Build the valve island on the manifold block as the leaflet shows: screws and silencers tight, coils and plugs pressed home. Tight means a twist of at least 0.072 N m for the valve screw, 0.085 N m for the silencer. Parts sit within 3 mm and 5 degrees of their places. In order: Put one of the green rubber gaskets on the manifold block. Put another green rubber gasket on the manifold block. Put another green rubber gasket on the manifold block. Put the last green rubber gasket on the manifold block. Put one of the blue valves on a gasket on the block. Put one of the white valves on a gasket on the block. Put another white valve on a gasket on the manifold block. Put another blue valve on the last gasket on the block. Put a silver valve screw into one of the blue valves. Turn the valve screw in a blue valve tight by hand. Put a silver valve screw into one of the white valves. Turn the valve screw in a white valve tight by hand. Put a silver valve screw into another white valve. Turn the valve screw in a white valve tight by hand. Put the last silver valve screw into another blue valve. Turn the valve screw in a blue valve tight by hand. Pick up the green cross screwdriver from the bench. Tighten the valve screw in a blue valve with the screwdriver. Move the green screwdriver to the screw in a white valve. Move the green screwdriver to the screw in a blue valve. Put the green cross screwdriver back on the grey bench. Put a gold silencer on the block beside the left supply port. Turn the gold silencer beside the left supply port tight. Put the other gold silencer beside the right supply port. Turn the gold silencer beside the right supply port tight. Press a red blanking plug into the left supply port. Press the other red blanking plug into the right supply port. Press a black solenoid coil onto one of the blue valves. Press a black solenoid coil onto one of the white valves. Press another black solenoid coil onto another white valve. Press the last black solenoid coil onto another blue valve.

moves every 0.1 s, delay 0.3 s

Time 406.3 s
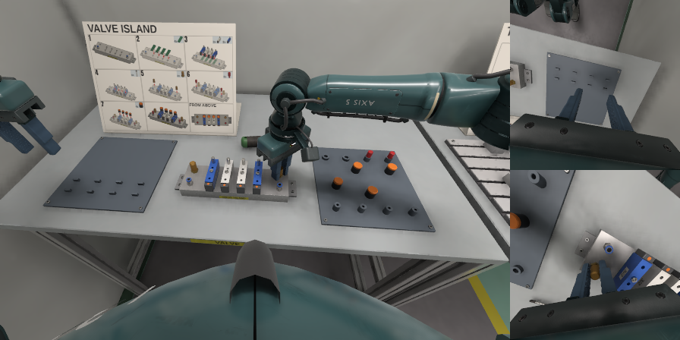C548 R517602338500600501421500439017e585537309 L399573327500600500400500507045e370527257 E500548

R500500500500549499500
R500500500500550500500
R500500501500550500500
R500500501500550500500
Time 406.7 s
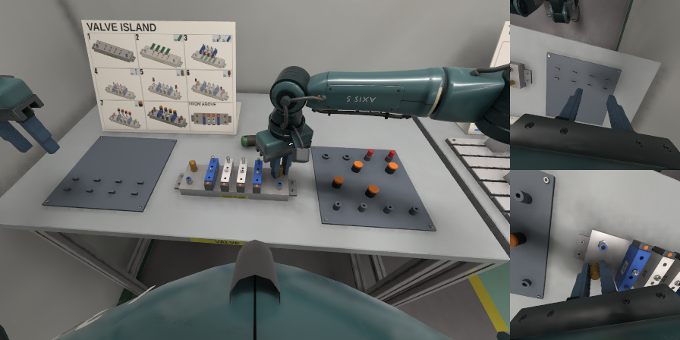C548 R517601338500600501406500466017e585535309 L399572327500600500400500507045e370527257 E500548

R501500501500550500500
R501500500500550500500
R501500500500551500500
R501500500500551500500
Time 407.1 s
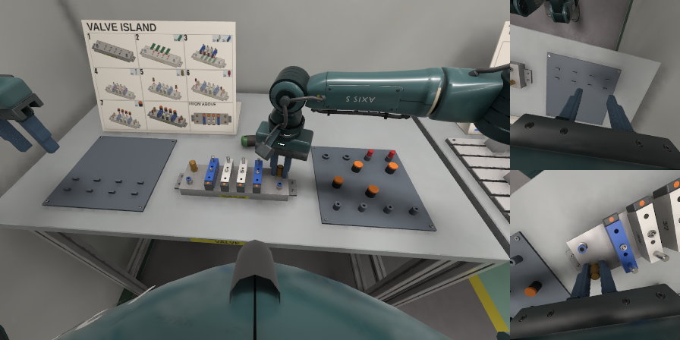C548 R517601338500600501408500540017e585535309 L399572327500600501400500507045e370527257 E500548

R501500500500551500500
R501500500500550500500e500497500
R501500500500550500500
R501500500500550500500
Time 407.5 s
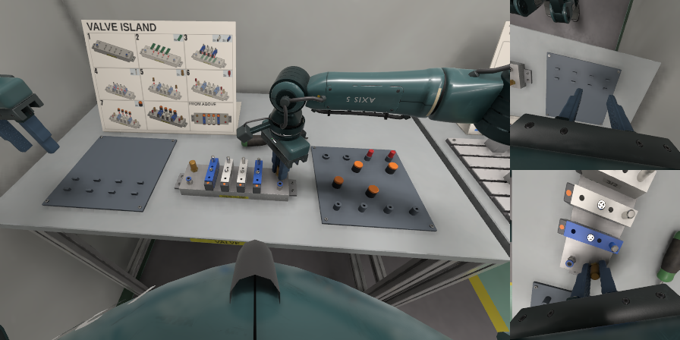C548 R517601338500600501461499592017e585536309 L399572327500600500400500507045e370527257 E500548

R501500500499550500500
R501500500499551500500
R501499500500550500500
R501499500499550500500e499495500
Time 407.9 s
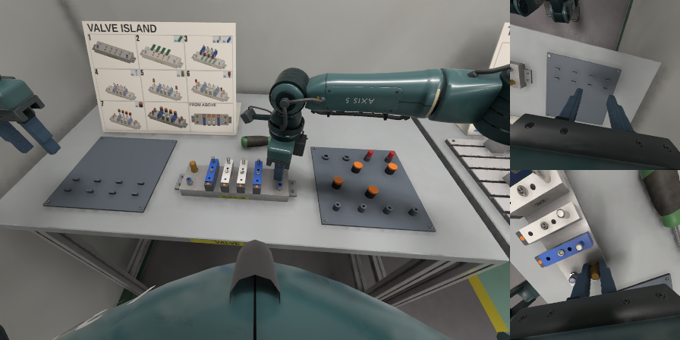C548 R517602338500600501536499593017e585536309 L399573327500600500400500507045e370527257 E500548

R501499499499551500500
R501499499500549499500
R501499499500538500500
R501499499500527500500
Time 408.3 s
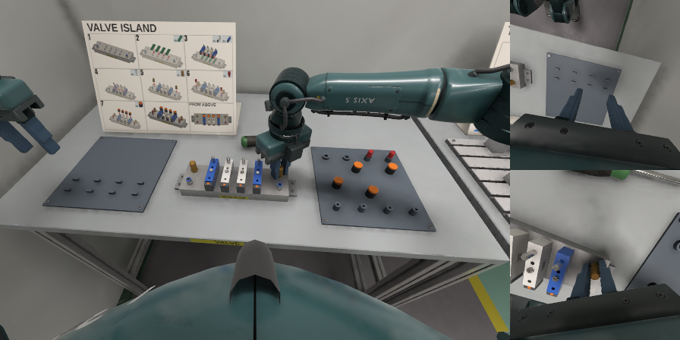C548 R517601338500600501590499543017e585535309 L399572327500600500400500507045e370527257 E500548

R501499499499521499500
R500499499499520500500
R500499499500520500500
R500499499500521500500
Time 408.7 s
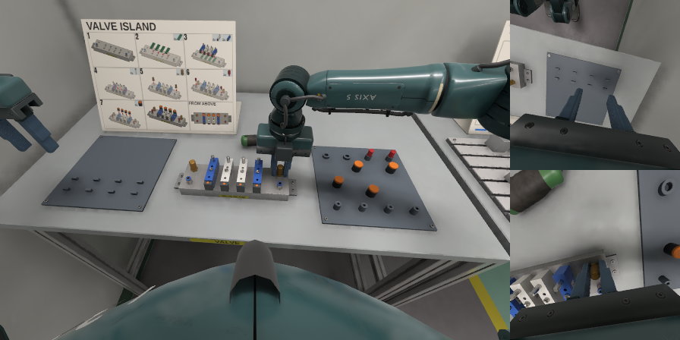C548 R517601338500600501599500486017e585534309 L399572327500600500400500507045e371527257 E500548

R500499499500521500500
R500499499500521500500
R500499499500521500500
R500499500499519500500
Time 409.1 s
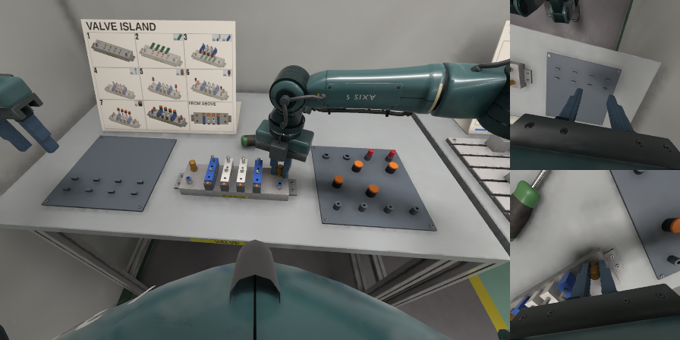C548 R517601338500600501590500456017e584534309 L399572327500600500400500507045e370527257 E500548

R500499500499515500500
R500499500500510500500
R500499499500507500500
R500499499500507500500
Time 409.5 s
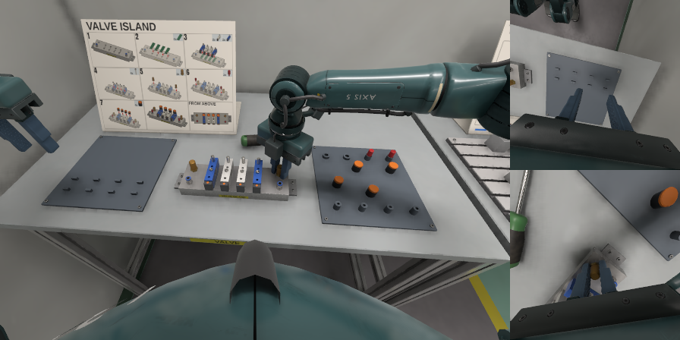C548 R517601338500600500573500431017e584534309 L399572327500600500400500507045e370527257 E500548

R500499500500507500500
R500499500500508500500
R500499500500513500500
R500499500500517500500
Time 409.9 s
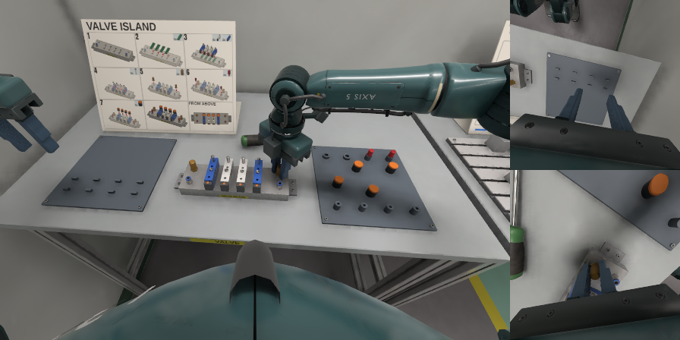C548 R517601338500600500563500422016e584534309 L399572327500600500400500507045e370527257 E500548

R500499500500520500500
R500499500500520499500
R500500500500500500500
hold
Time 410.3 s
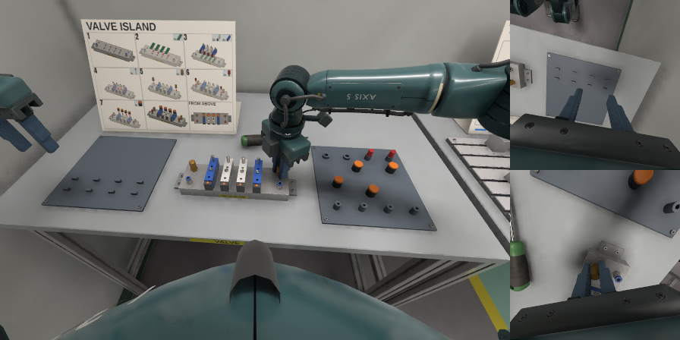C548 R517601338500600500547500412015e585534309 L399572327500600500400500507045e370527257 E500548

hold
hold
hold
R500500500500500500510
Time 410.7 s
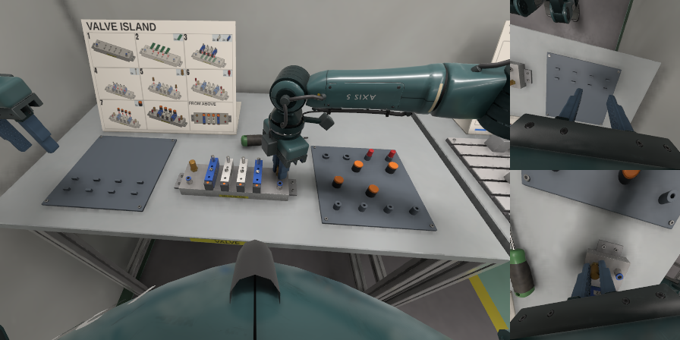C548 R517601338500600501540501408015e585534309 L399572327500600500400500507045e370527257 E500548

R500500500500500500509
hold
hold
hold
R500493500
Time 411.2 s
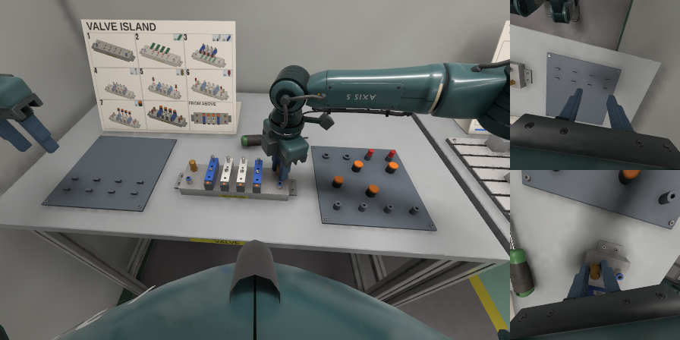C548 R517601338500600501540501408024e584534309 L399572327500600500400500507045e370527257 E500548

R500483500
R506474501
R514469504500499500500
R528475508
R541485512
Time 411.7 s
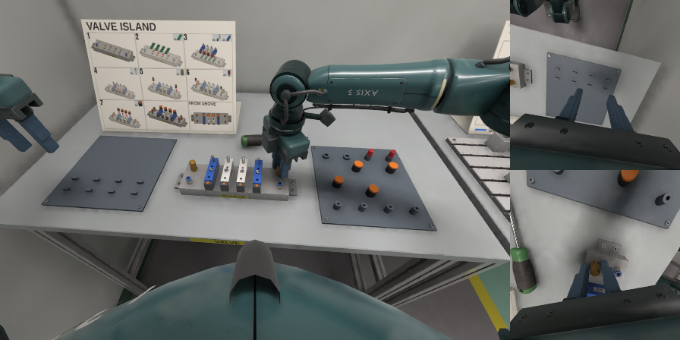C548 R517597338500600501540500409024e585532309 L399572327500600500400500507045e370527257 E500548

R550493515
R552498516500499500500
R552500516
R551501515
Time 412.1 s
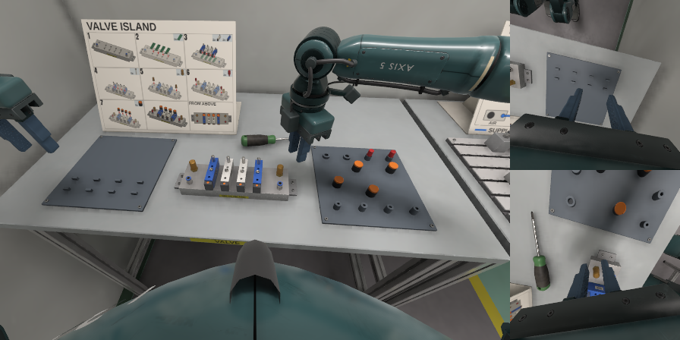C548 R529587341500600501541501409024e594528304 L399572327500600500400500507045e370527257 E500548

R551501515500499499500
R552501515e517500486
R550504515e515499486
R548509514
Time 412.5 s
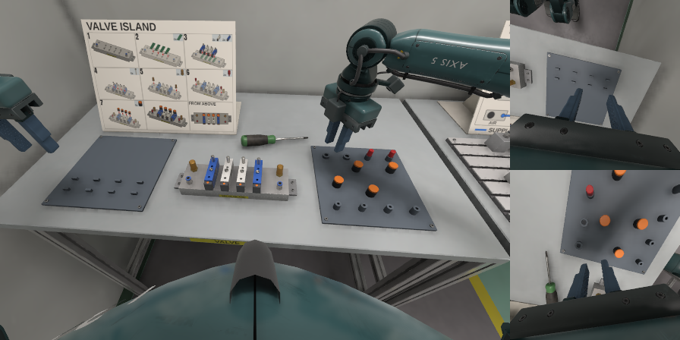C548 R552587348500600500542501409024e606529297 L399572327500600500400500507045e370527257 E500548

R536514511
R521517506500499500500
R508513503
R503506501
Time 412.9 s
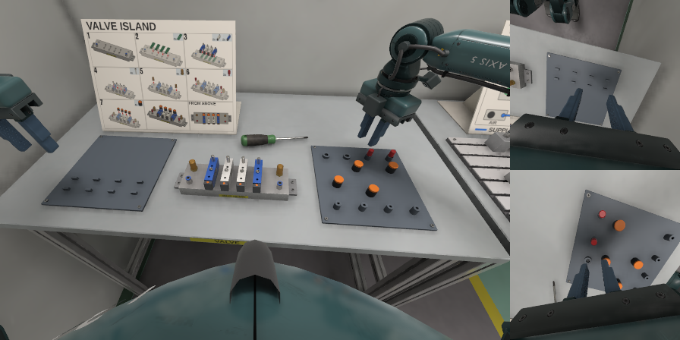C548 R574588354500600500543500410024e612530291 L399571327500600500400500507045e370527257 E500548

hold
hold
R499501500
R499507500500500499500
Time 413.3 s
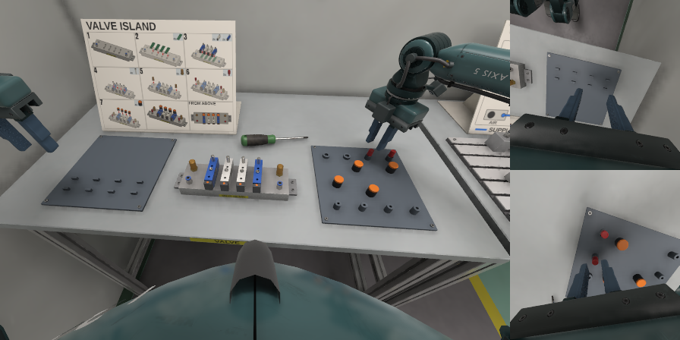C548 R580594356500600500544500410024e614532290 L399571327500600500400500507045e370527257 E500548

R499513499
R499514499
R500512499
R500510500
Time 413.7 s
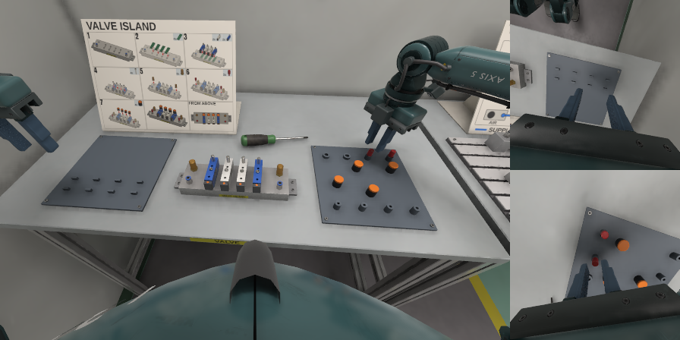C548 R579596356501600500544500410024e613533291 L399571327500600500400500507045e370527257 E500548

R500507500
R500504500
hold
hold
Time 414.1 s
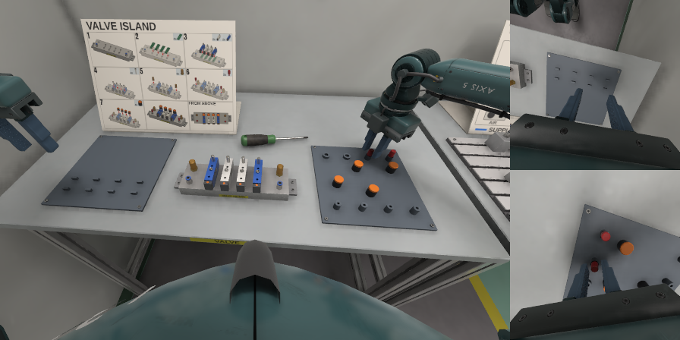C548 R579601356501600500544499410024e613535291 L399571327500600500400500507045e370527257 E500548

R500500500500500500476
hold
hold
hold
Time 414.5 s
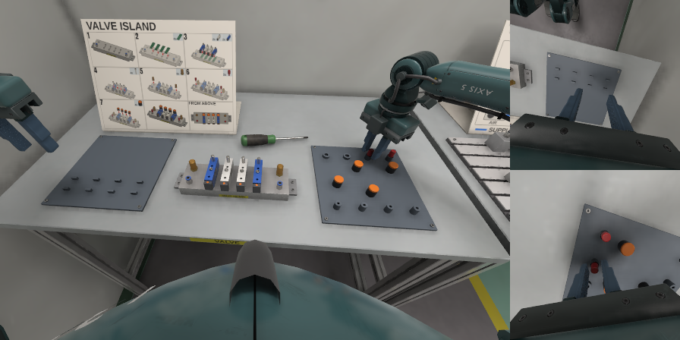C548 R579601356501600500544499410024e613535291 L399571327500600500400500507045e370527257 E500548

hold
hold
R500489500
R498478500
R489468498
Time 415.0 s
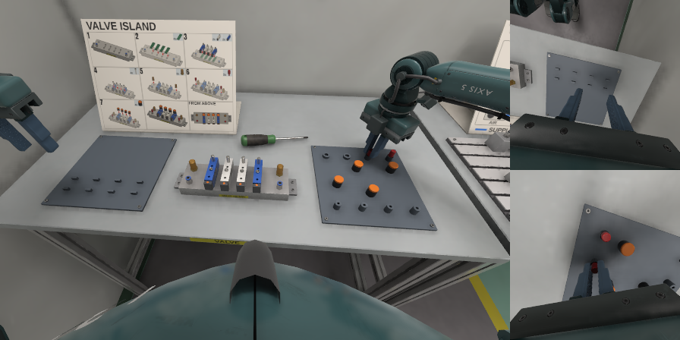C548 R579601356501600500544499410012e613535291 L399571327500600500400500507045e370527257 E500548

R477464495
R464470493
R455479490
R451488489
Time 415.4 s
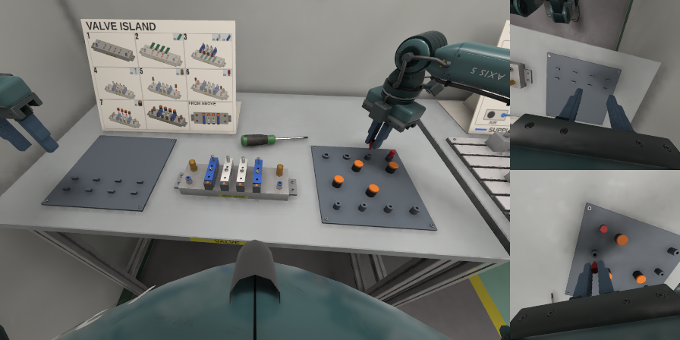C548 R576591355501600500544500410012e613532291 L399571327500600500400500507045e370527257 E500548

R448493489e478490516
R448497489e476493517
R448498489500501501500e474496517
R448500489
